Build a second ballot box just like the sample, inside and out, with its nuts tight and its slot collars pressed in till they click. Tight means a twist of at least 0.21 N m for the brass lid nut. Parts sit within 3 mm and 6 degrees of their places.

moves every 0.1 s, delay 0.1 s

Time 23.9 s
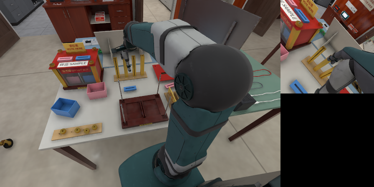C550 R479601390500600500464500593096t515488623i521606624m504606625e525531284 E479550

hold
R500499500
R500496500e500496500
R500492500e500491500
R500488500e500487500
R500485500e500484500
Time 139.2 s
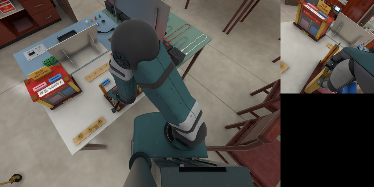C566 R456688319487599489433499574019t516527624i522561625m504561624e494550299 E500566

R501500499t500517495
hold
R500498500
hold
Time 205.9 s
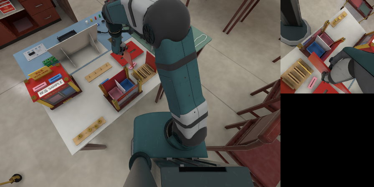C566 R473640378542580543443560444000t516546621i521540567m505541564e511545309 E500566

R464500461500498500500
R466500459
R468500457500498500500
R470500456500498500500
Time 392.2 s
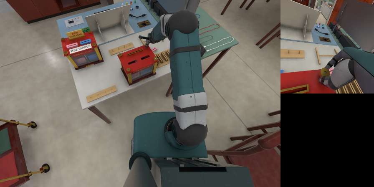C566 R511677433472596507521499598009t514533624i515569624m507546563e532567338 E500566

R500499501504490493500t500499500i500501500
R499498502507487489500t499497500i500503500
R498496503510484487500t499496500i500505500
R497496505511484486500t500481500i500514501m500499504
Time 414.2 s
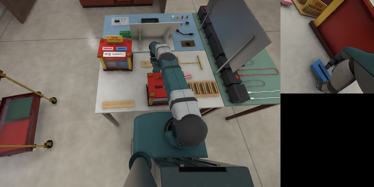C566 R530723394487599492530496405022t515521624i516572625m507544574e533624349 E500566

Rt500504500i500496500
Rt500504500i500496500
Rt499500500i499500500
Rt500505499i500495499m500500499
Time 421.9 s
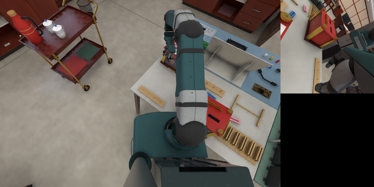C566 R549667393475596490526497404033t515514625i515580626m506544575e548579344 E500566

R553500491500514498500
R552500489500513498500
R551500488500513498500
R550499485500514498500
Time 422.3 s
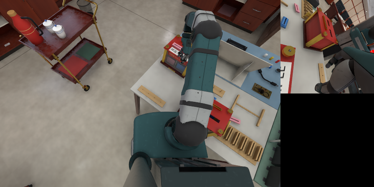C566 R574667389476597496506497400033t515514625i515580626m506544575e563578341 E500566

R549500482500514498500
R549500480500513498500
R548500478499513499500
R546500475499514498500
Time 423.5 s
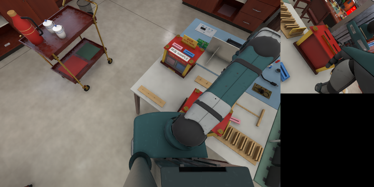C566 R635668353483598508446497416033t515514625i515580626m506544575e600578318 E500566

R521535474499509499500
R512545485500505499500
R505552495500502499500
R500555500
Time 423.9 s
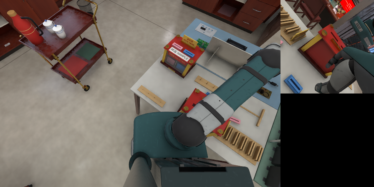C566 R643685343485598509436497423033t515514625i515580626m506544575e607590316 E500566

R499554501
R499551501
R499546500
R500534500
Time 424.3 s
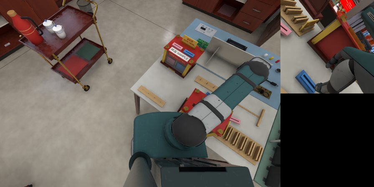C566 R643708343485598508436497423033t515514625i515580626m506544575e609608318 E500566

R500522500
R500510500
R500503500
hold
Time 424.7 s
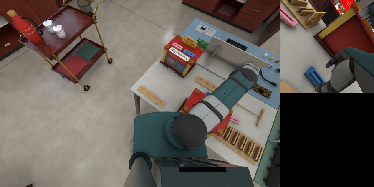C566 R644716343485599509436497423033t515514625i515580626m506544575e609614318 E500566

hold
R500505500
R500511500
R500514500
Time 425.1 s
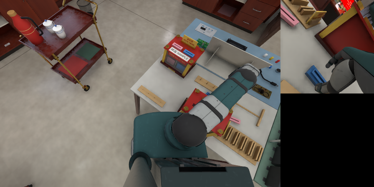C566 R644719343485599509436497423033t515514625i515580626m506544575e609616318 E500566

R501514501
R500513500
R500511500
R500506500
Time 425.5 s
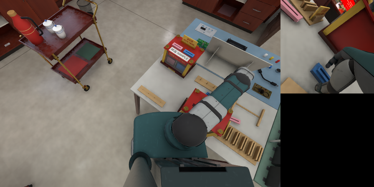C566 R644724343485599509436497423033t515514625i515580626m506544575e609623317 E500566

R500502500
hold
hold
Rt500505500i500495500
hold
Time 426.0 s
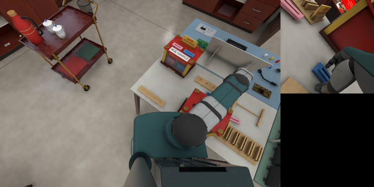C566 R644725343486599509436498423032t515515624i515579626m506544575e609623317 E500566

Rt500506500i500494500
Ri500494500
Rt501505500i500494500
Rt501505500i500494500
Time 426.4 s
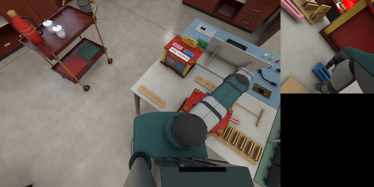C566 R644725343486599509436498423025t514518625i515572626m506544574e609623317 E500566

Rt501505500i500494500
Rt501506500i500494500
Rt501506500i500493500
Rt501507500i500496500
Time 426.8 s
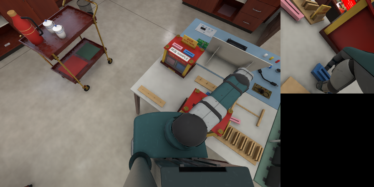C566 R644725343486599509436498423019t514521625i516566626m506544575e609623317 E500566

Rt501507499i500494498m500500499
Rt501513497i501489496m500500497
Rt502517496i502485495
Rm500500497
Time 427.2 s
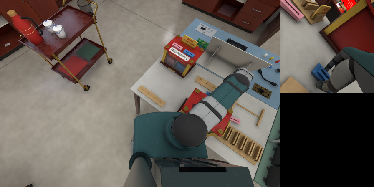C566 R644725343486599509436498423018t514521625i515563625m506544573e609623317 E500566

Rt502518496i502485496m500500497
R499498500m500500497
R499491500m500500497
R500486500t501515497i502487496m500500497
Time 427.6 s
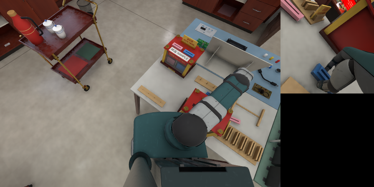C566 R644724343486599509436498423017t514522625i515563626m506544570e609623317 E500566

R500486499t501510498i501491497m500500497
R500489499t501509499i501492498m500500497
R500494500m500500497
Rt501509498
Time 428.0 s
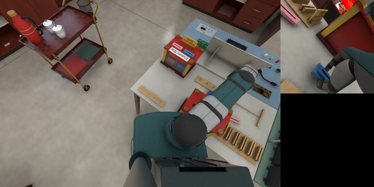C566 R644719343486599509436498423018t514522625i515564626m506544566e609616318 E500566

hold
hold
R500492500
R500481500
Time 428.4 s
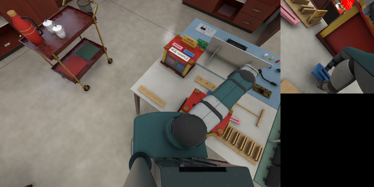C566 R644718343485599509436497423018t514522624i515564626m506544564e609615318 E500566

R500467500
R500456500
R500448500i502490497
R499445499t501511498i502489497
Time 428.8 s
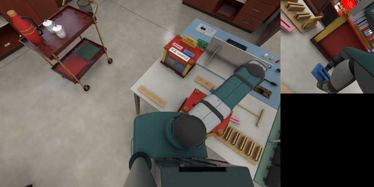C566 R644703343486599509436498423017t514522624i515564626m506544564e609598317 E500566

R500445500t501513498i502488496
R500445500t501514497i502487496m500501499
R500445500t501516497i502485496
R500445500t501517496i502484495
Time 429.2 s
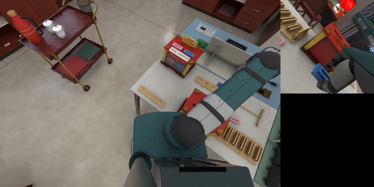C566 R644678343486599509436498423017t514522624i516564626m506545563e605581314 E500566

R500445500
R499446502500499500500
R492455510505494497500
R484468520512488494500
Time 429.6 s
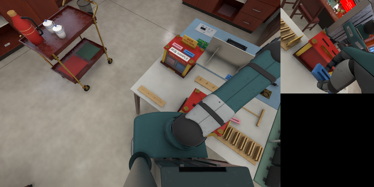C566 R643655344487599510437500422017t514522624i515564626m506545563e599567311 E500566

R477489529517482491500t502515497i502485495
R474509535519478490500t502517497i503484495
R472519536520476489500
R472522535520475488500t502517496
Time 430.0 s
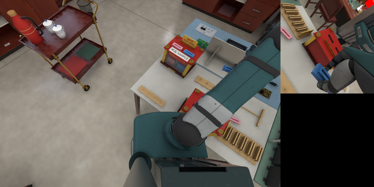C566 R633652358494594533464528411017t514522625i516564626m506545563e586554311 E500566

R470519533520475488500
R468516532520475487500
R467513531519475487500
R466510530518474487500
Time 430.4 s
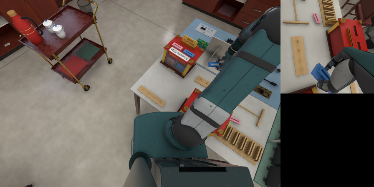C566 R619660374493582557505557418017t514523625i516564626m506545563e575547311 E500566

R463507528518474486500
R460503526519475485500
R458499524519475485500
R457497521518475485500
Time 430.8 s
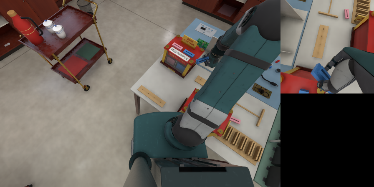C566 R602662387483566573546571446017t514523625i516564626m506545563e565542310 E500566

R455494517518476484500
R452491514519477484500
R450488510519477483500
R450486506519477482500
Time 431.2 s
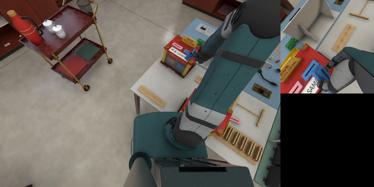C566 R582658394469551580575564488017t514523625i516564626m506545563e557540309 E500566

R449484501519479482500
R448483496520480482500
R448482491521481482500
R449485487521482482500t503517497
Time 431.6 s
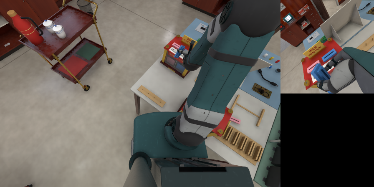C566 R563651394457540581587543525017t514523625i516564626m506545563e552539310 E500566

R451497482521483483500
R456513480520486484500
R470532486514491490500
R484548493507495496500
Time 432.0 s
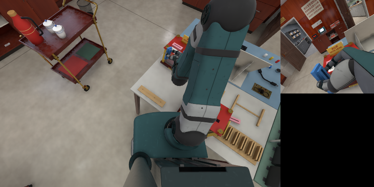C566 R542651385446528579583504555017t515522625i516564626m506545563e546553327 E500566

R493556497503498499500
R498557498
R499556499
R500556500
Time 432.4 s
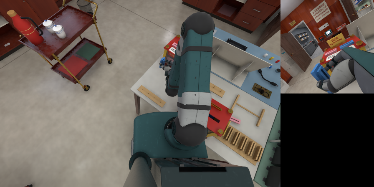C566 R539674384444526579582500558017t515522625i516564626m506545563e546581345 E500566

R501556500500500500500
R501554499
R501551499
R501546500
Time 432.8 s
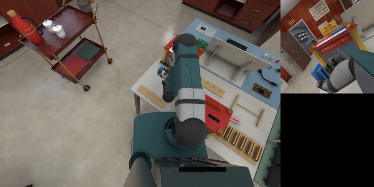C566 R539699384444525579582500558017t515522625i516564626m506545563e546606350 E500566

R501535500
R501522499
R501510499
Rt503515497i501486496
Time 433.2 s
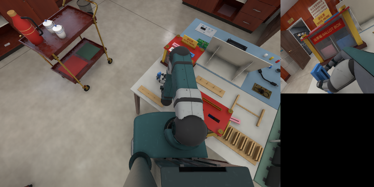C566 R539712384444526579582500558017t515522625i516564626m506545563e546617350 E500566

Rt502510498i500491497
Rt502509498i500492498
R500500500
R500502500t501509498m500499501
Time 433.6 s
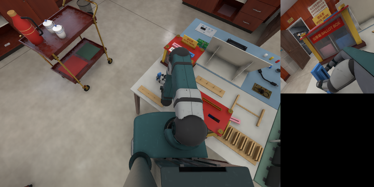C566 R539712384444526579582500557018t516522625i515564626m506545563e547617350 E500566

R500504500
R501505500
R501505500
R500505500
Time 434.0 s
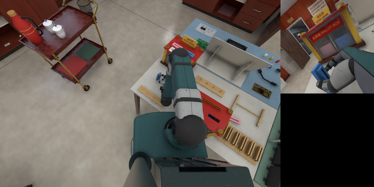C566 R539714384444526579582500557017t516522625i515565626m506544564e547618350 E500566

R500504500
R502502497498500498500
R503502495496500497500t499510498i502490497
R503501495496500497500t499511498i502488497
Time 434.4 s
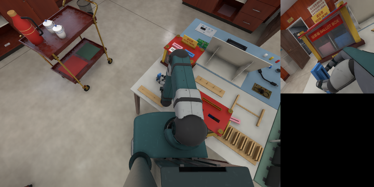C566 R540715383445528579582500557017t516522625i515564626m506544564e547619350 E500566

R504501494496500497500t499513497i502487496m500501499
R504501494496500497500t499515497i502486496
R504501495495500497500t499517496i502485495
R504502495495500497500i502484495
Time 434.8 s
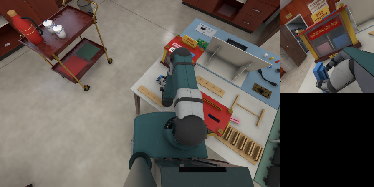C566 R541716381447535577582499557018t516522625i516564626m506545563e549616350 E500566

R504502495496500498500t499514497i501487496
R504502495496500497500t500514497i502487496
R504502495495500497500t501511498i502489497
R503503495495500497500t501506499i501494498
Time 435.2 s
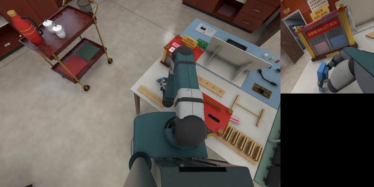C566 R543717378449542575582500557012t514526624i516561625m506545563e550613350 E500566

R503503496496500497500t500505499i500495498
R502502498m500500501
hold
hold
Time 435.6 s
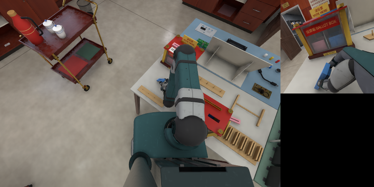C566 R544718377450547573582500557013t514525624i515561625m506545563e551613350 E500566

R501500499495499497500
R502501499491497493500
R503501498489496492500
R503501499489496492500
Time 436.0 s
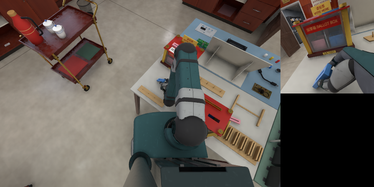C566 R545719376451556567580499559013t514525624i515561625m506545563e551607350 E500566

R503501499489496492500
R503501499489495492500
R503502500489494491500t500507498i501493498
R503503500489493490500t499509498i501491498
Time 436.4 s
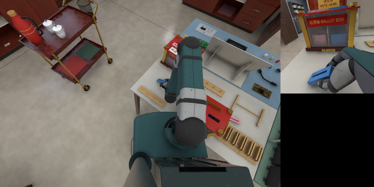C566 R546720375455572553576500565015t515524624i515562625m506545564e552598349 E500566

R503502502490492490500t500510498i501490498
R503502502490492490500m500500499
R504504502490491490500t500512498i502489497
R504503504491490490500t501508498
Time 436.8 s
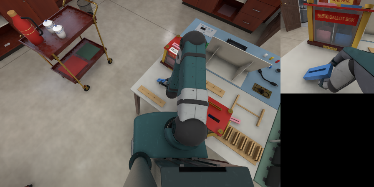C566 R548721375461585536567500574009t514528624i516558625m506545563e553591348 E500566

R503503504491489490500t501503500i500497499
R503503505492488489500t501500500i500500501m500500501
R503503506493487489500t500498502i499504503m500498512
R502503505494487489500t500501502i500501502
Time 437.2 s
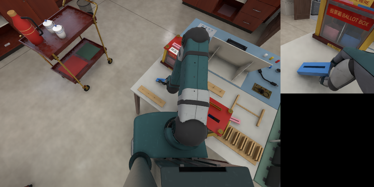C566 R549723377471594519554500584001t516533623i517553624m506545564e553587346 E500566

R501502503496491493500i500498501
Rt500502500i500498499m500501502
Rt501507498i501493497m500501498
Rt501512496i502489495m500500497
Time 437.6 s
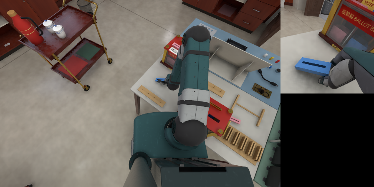C566 R550724377477597512544500590002t515532625i516555625m506543574e553586346 E500566

Rt500509497i501492497
Rt500501500i500500501m500500501
Rt500495502i499505502m500500502
Rt500493501i499506501m500500502
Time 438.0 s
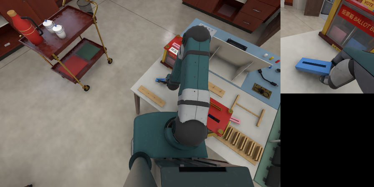C566 R550724377477597512544500590000t515535624i516554625m506543572e553586346 E500566

Rt500493500i499506500
Rt500484499i499520499
Rt500482500i499522500
Rt500487500
